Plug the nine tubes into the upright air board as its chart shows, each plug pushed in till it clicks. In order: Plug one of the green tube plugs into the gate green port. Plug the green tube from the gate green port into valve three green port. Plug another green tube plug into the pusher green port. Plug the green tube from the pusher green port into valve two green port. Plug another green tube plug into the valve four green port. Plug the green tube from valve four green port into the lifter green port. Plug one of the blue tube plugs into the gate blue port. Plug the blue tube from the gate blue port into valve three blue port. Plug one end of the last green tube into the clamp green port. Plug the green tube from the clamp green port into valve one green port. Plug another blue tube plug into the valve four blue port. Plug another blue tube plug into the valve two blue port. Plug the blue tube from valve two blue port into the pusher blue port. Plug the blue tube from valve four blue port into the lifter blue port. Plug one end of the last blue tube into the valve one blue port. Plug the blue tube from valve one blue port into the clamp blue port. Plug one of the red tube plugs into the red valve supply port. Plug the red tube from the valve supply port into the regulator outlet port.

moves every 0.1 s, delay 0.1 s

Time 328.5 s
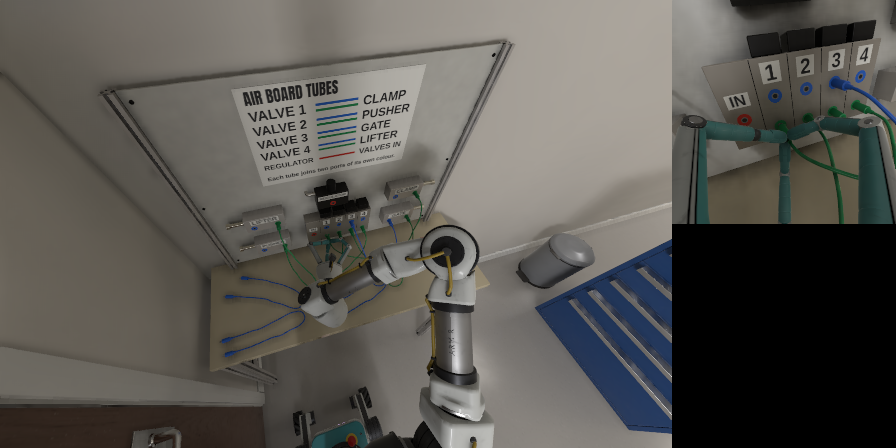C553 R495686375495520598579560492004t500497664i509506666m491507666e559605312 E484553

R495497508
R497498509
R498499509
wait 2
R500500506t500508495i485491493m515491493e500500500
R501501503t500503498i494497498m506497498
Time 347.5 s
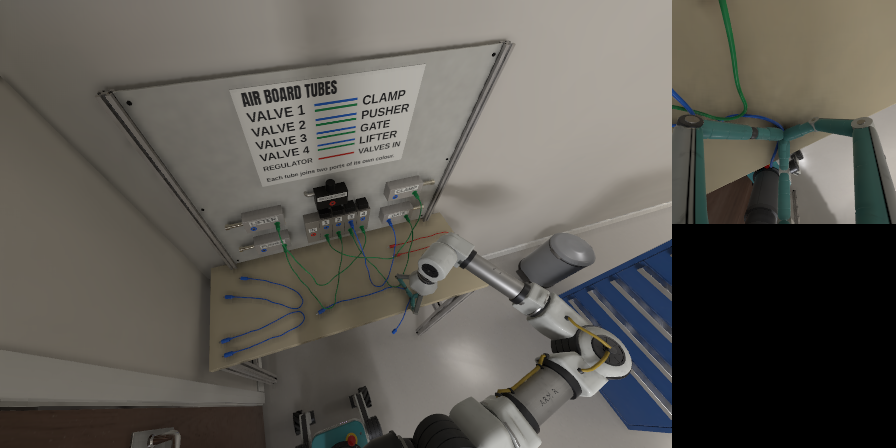C553 R571720329500600500573500432000t500493667i504503668m494504668e641650274 E484553

R514493509
R508495504
hold
hold
hold
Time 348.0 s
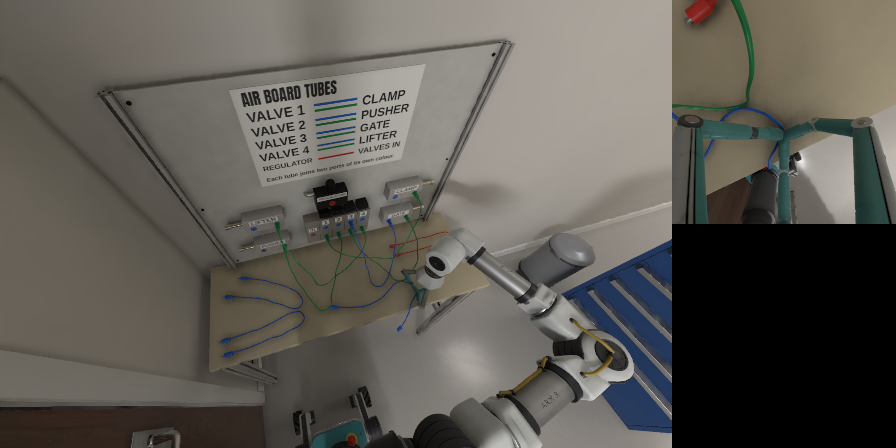C553 R576718332500600500573500432000t500493667i504503668m494503668e641651273 E484553

hold
hold
hold
hold
hold
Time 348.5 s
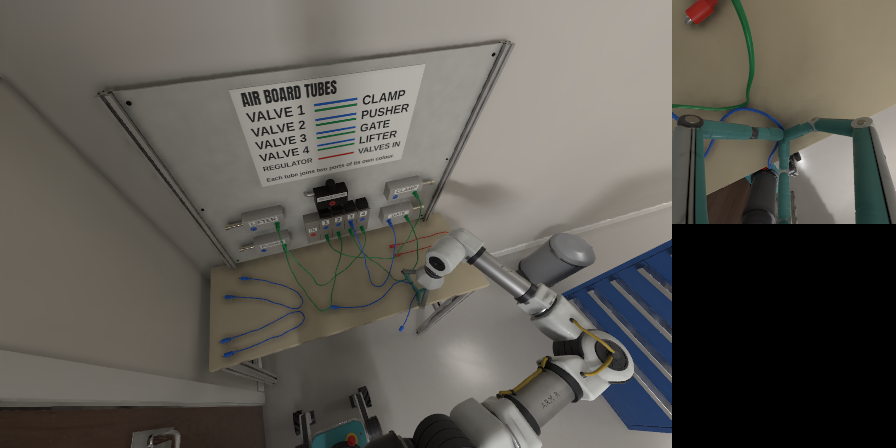C553 R576718332500600500573500432000t500493667i504503668m494503668e641651273 E484553

hold
hold
hold
R499489496
R498480493
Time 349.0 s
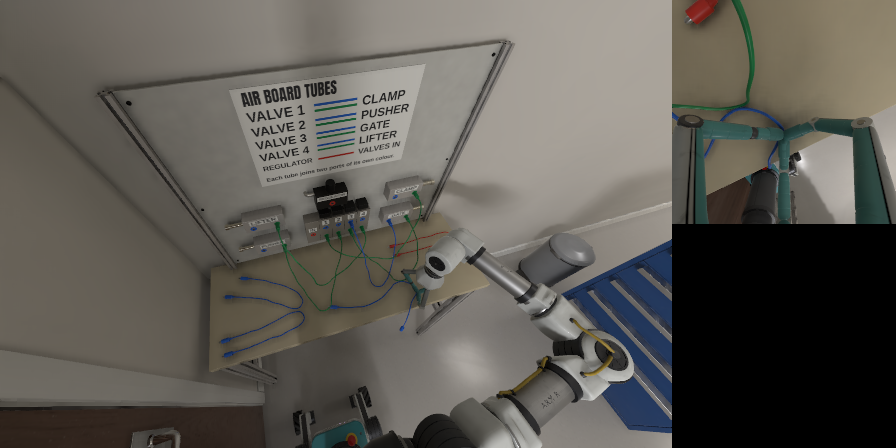C553 R576718332500600500573500432000t500493667i504503668m494503668e641651273 E484553

R497472491500501500500
R497469489500502500500
R495467490500503500500
R494465490500505500500
R491463491500506500500
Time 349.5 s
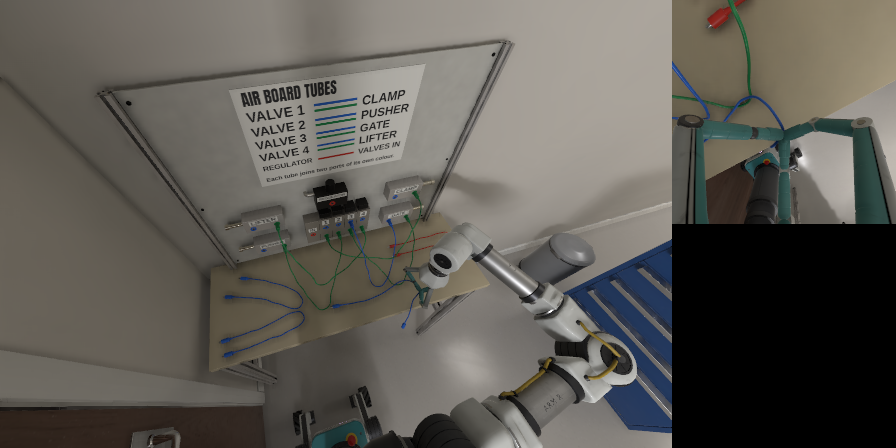C553 R575707329500600500572500430000t500493667i504503668m495503667e642650272 E484553

R490463491500507500500
R489463491500507500500e495486505
R489464491499508500500e495484505
R488467492499511500500
R487471493500514500500
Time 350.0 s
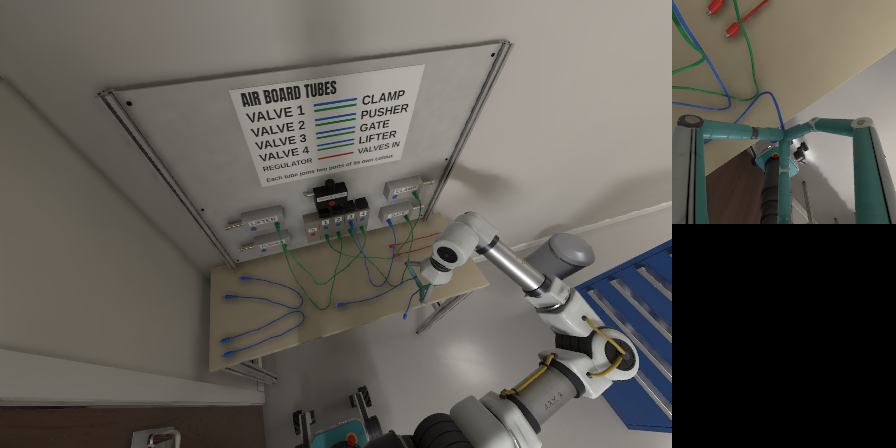C553 R571693326500600500564500423000t500493667i504503668m496503667e640645275 E484553

R485476494500518500500
R484479493500520500500
R483482494500522500500
R483484495499522500500
R483485495500523500500
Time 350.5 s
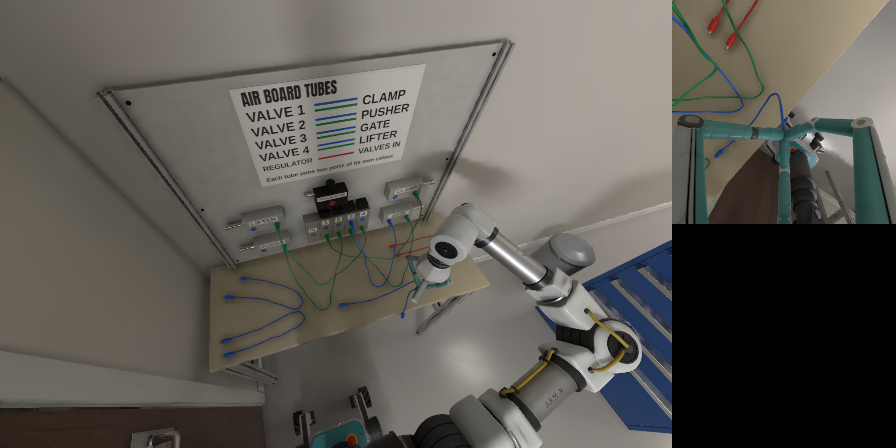C553 R565683323500600500542500409000t500493667i504503668m496503667e637638278 E484553

R482487495500523500500
R482490496500523500500
R482493496500522500500
R482496496500522500500e493490506
R482498496500523500500e493489505
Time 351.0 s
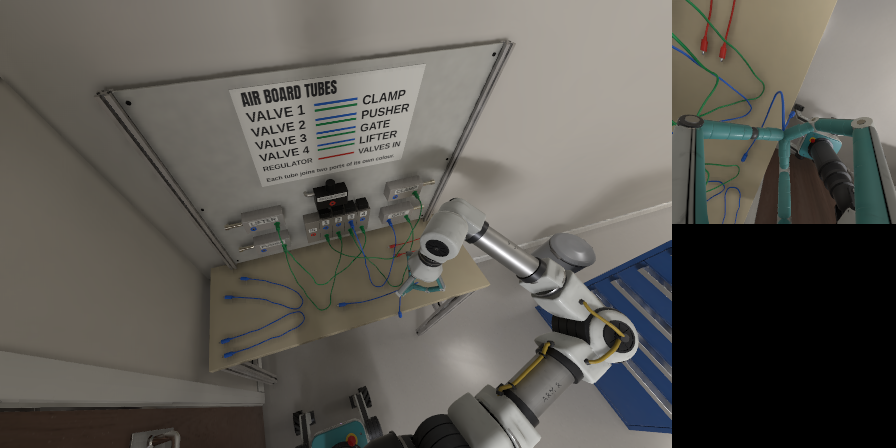C553 R558679322500600500511500401000t500493667i505503668m496503667e633633281 E484553

R482498496500523500500
R483499497500522500500
R488499498500515500500
R493499498
R497498498500503501500
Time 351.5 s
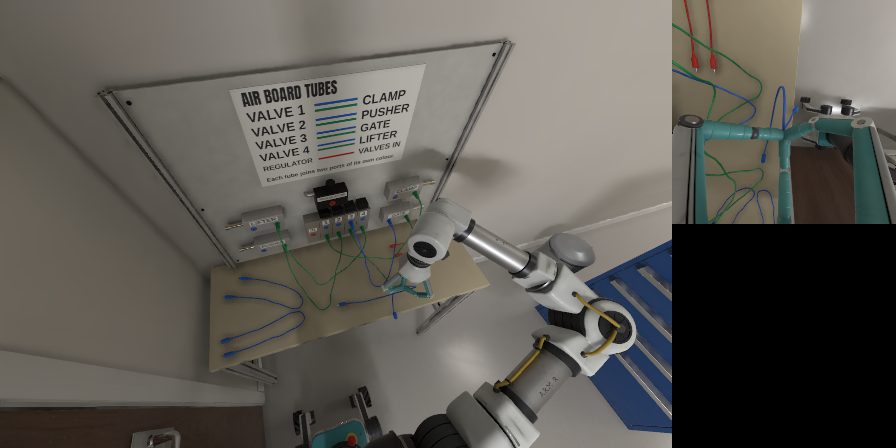C553 R552679321500600500482500402000t500493667i505502668m496503667e630628284 E484553

hold
R499499499
R499499499
hold
hold
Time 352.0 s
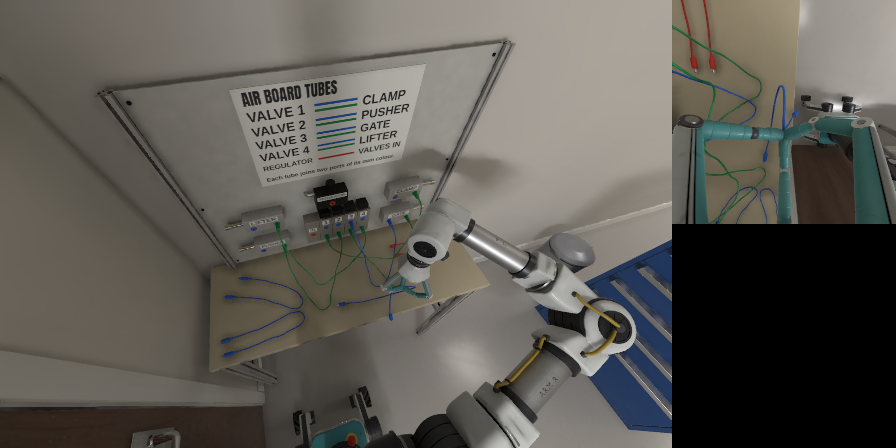C553 R552679321500600500480499402000t500493667i505502668m496503667e630628284 E484553

hold
hold
hold
hold
hold
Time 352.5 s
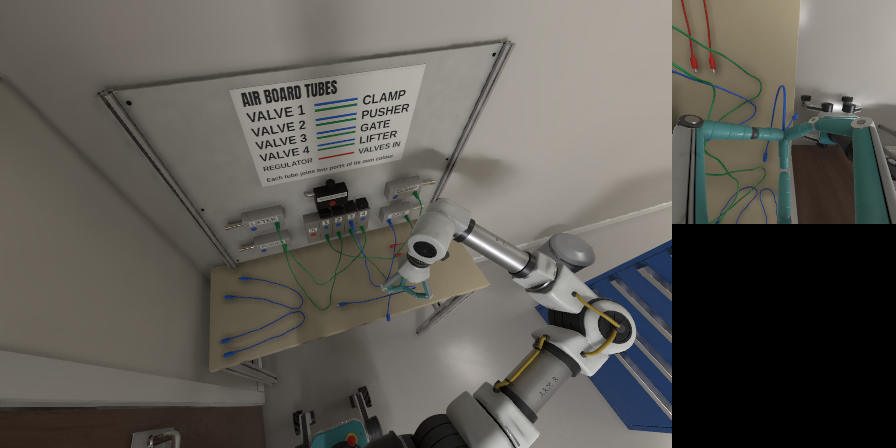C553 R552679321500600500481499402000t500493667i505502668m496503667e630628284 E484553

hold
hold
hold
hold
hold
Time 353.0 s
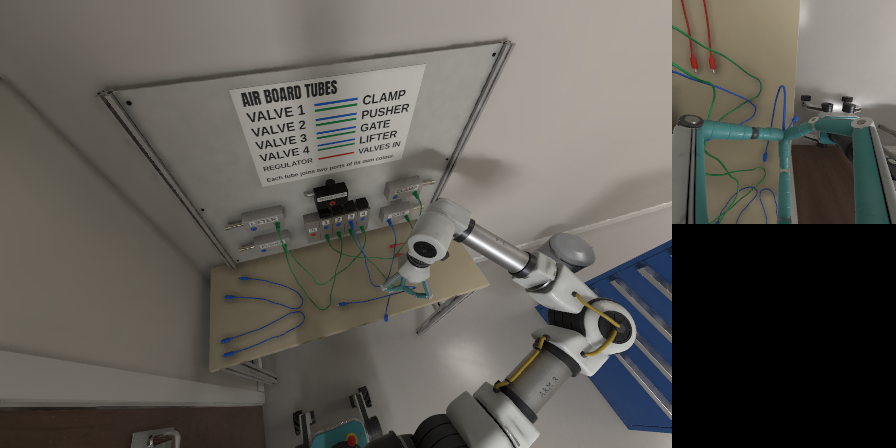C553 R552679321500600500481499402000t500493667i505502668m496503667e630628284 E484553

hold
hold
hold
hold
hold
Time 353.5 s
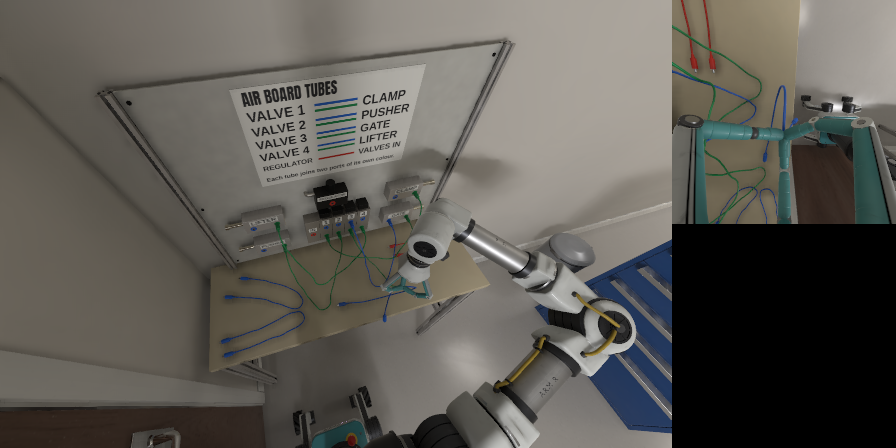C553 R552679321500600500481499402000t500493667i505502668m496503667e630628284 E484553

hold
hold
hold
hold
hold
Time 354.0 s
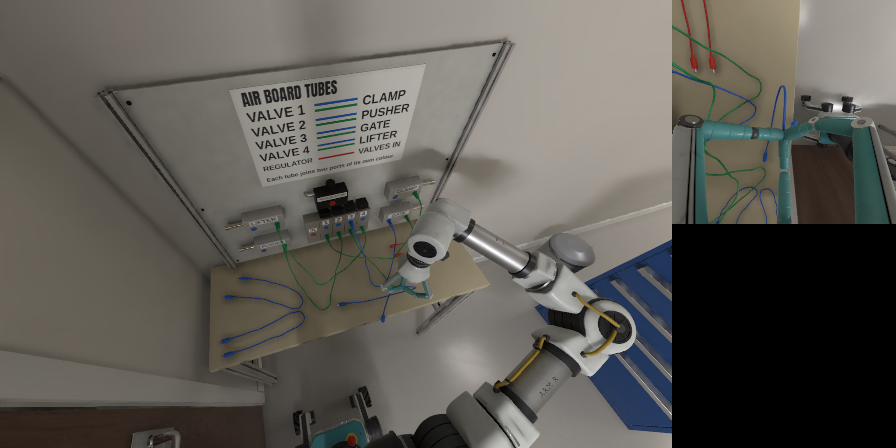C553 R552679321500600500481499402000t500493667i505502668m496503667e630628284 E484553

hold
hold
hold
hold
hold
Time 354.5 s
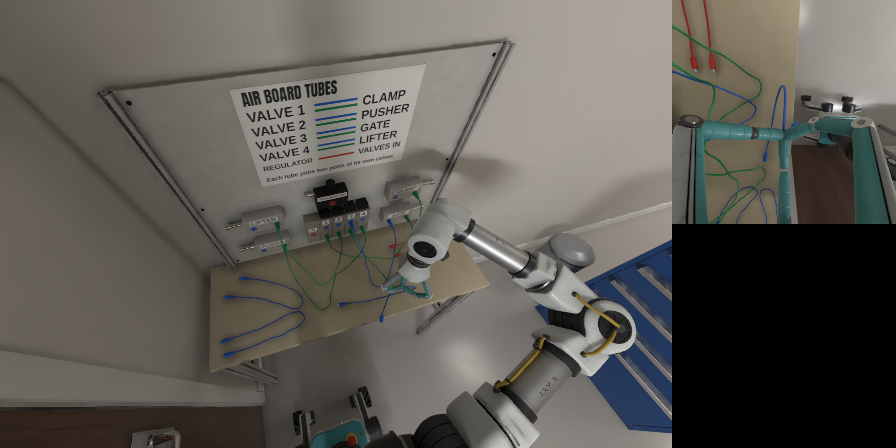C553 R552679321500600500481499402000t500493667i505502668m496503667e630628284 E484553

hold
hold
hold
hold
hold
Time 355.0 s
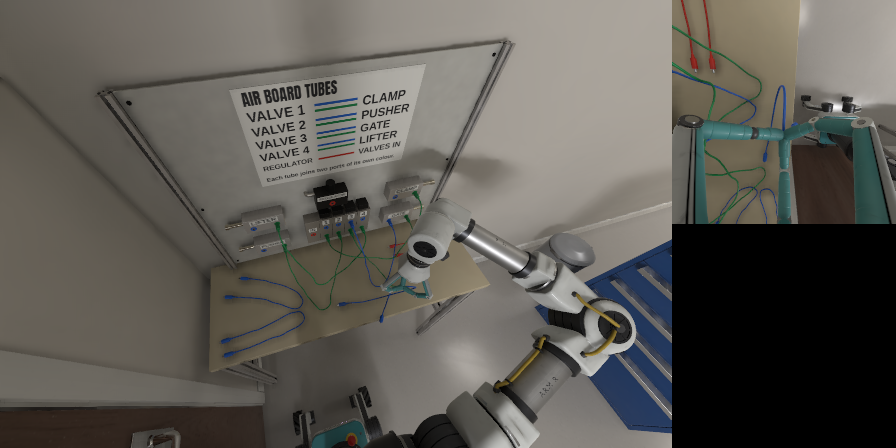C553 R552679321500600500481499402000t500493667i505502668m496503667e630628284 E484553

R499493498
R499488497
R498483496
R498482496
R497483497500501499500
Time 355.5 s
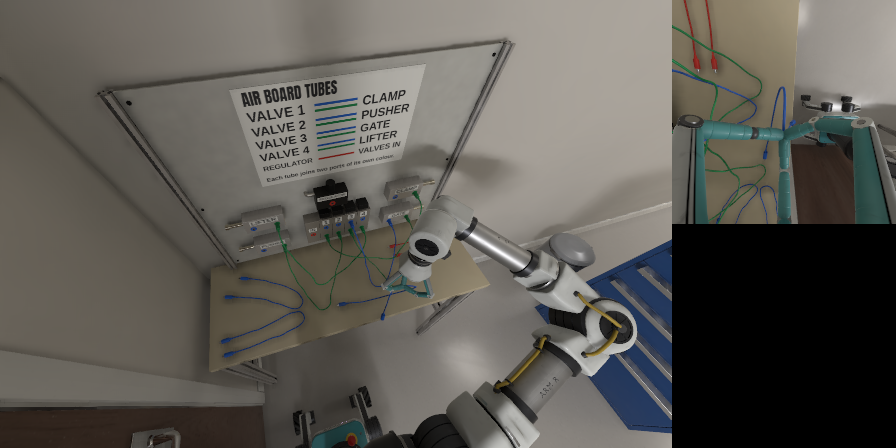C553 R552676321499600500480500402000t500493667i505502668m496503667e629628284 E484553

R496486498500502499500
R494490500500504499500
R493493501500505500500
R493495501500506500500
R493497501500506500500
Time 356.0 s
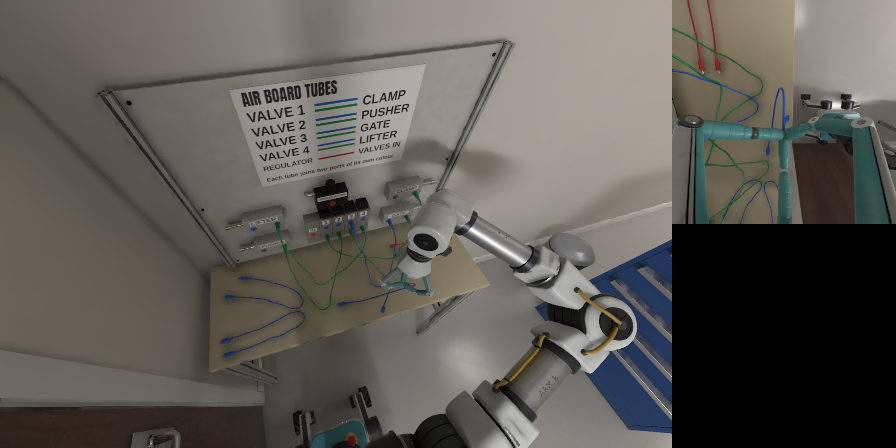C553 R550672321500600500476500403000t500493667i505502668m496503667e627625286 E484553

R493498501500506500500
R494499502500505500500
R494500502501505500500
R495501502501504500500
R496500501
